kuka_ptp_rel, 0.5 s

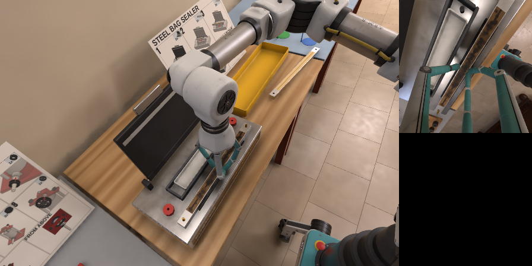R joints 108 21 -94 96 -79 89 79, 484 39 947, 0 0 -100, -100 10 0, 15, tips 0 -21 199, 4 10 195, -3 10 195. Torso joints 276. Base. Camera 322 304 1532, 38 -48 -79, -87 -47 -13

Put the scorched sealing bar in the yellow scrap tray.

PTP_REL {A1 0.79, A2 0.05, A3 0.58, A4 -0.23, A5 0.81, A6 0.84, A7 -0.16}
GRIP(52.7)
SET_thumb({thumb_x 0.0, thumb_y -1.0, thumb_z 1.3})
SET_index({index_x -1.8, index_y 0.7, index_z -1.0})
SET_middle({middle_x 2.4, middle_y 0.7, middle_z -1.9})
